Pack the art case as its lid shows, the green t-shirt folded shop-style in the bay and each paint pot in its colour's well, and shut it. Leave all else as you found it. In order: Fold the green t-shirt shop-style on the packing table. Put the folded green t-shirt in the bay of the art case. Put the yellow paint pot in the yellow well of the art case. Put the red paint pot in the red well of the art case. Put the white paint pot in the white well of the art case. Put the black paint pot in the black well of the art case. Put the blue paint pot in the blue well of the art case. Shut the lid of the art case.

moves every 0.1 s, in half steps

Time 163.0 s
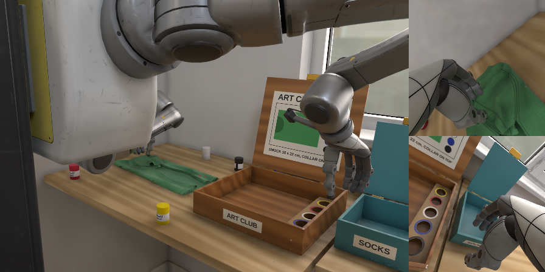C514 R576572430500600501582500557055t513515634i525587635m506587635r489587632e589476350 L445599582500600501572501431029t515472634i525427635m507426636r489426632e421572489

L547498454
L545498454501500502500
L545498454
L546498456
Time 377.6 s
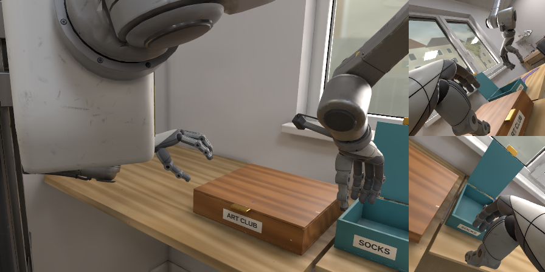C514 R575571414500600500576500565049t513518634i525584635m507583635r489584631e579456345 L497571461576565494436576508069t512492634i525406636m506407635r489406631e361551444

hold
hold
hold
hold
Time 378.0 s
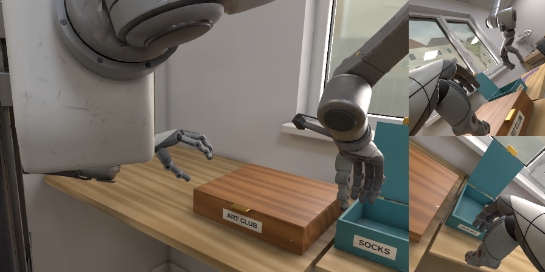C514 R575571414500600500576500565049t513518634i525584635m507583635r489584631e579456345 L497571461576565494436576508069t512492634i525406636m506407635r489406631e361551444

done
